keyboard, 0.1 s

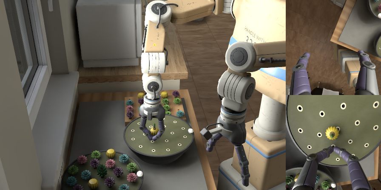R 19 869 1112, 0 100 0, 96 0 -29, 0, tips 0 -6 146, 0 6 147. L 208 683 756, 0 100 0, -47 0 88, 126, tips 0 75 146, 0 -74 147. Base. Camera 982, -1 53 85, 100 2 0

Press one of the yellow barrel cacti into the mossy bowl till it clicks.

R> r9 w2 z16 thumb 0 -13 1 index 0 14 1
